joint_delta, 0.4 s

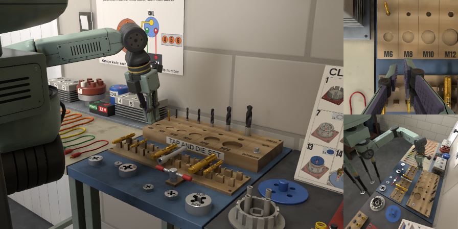R joints -77 103 77 108 82 85 -34, 719 160 90, 27 0 -96, 1 -100 0, 12. Torso joints 618. Base. Camera -40 -521 416, 75 59 -30, 62 -78 1

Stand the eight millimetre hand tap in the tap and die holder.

R579534542409385638512500 B500500500
